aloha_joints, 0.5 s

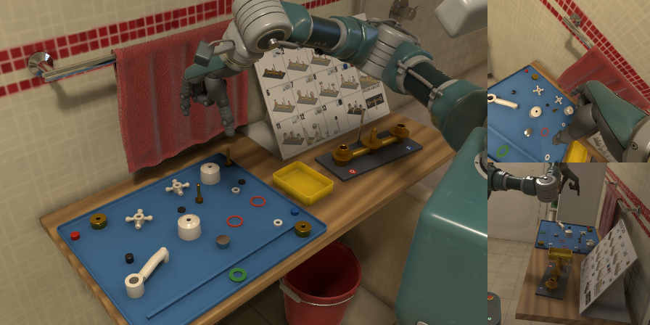R joints 92 39 -68 114 -116 102 -109, 528 -73 279, 0 0 -100, 100 -8 0, 64, tips 15 -7 124, 15 100 125, 6 44 75, -10 40 66, -21 39 60. Torso joints 631. Base. Camera 49 486 698, 48 -67 -57, -81 -58 1
[1.605, 0.678, -1.183, 1.988, -2.024, 1.776, -1.898, 0.66, 0.015, -0.007, 0.124, 0.015, 0.100, 0.125, 0.006, 0.044, 0.075, -0.010, 0.040, 0.066, -0.021, 0.039, 0.060, 0.631, 0.000, 0.000, 0.000]

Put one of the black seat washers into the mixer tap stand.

[1.502, 0.821, -1.236, 2.008, -2.140, 1.715, -1.844, 0.53, 0.015, 0.004, 0.124, 0.015, 0.089, 0.123, 0.006, 0.044, 0.075, -0.010, 0.041, 0.066, -0.020, 0.039, 0.060, 0.631, 0.000, 0.000, 0.000]
